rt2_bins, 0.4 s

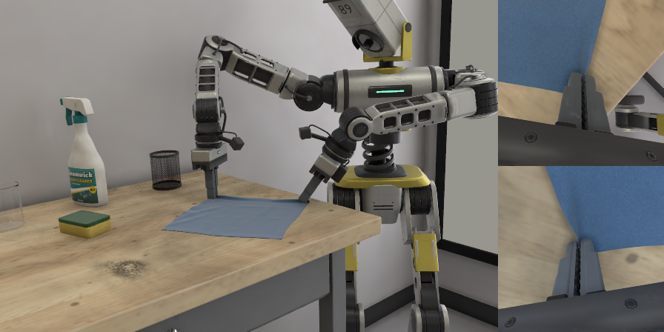R 345 -467 13, 0 0 -100, 98 -21 0, 2. L 394 -234 17, -12 -55 -82, -98 21 0, 2. Camera 1487 -209 336, -97 -14 -22, -13 99 -5

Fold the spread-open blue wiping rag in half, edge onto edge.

0 125 129 147 130 136 128 247 125 128 146 128 128 128 245
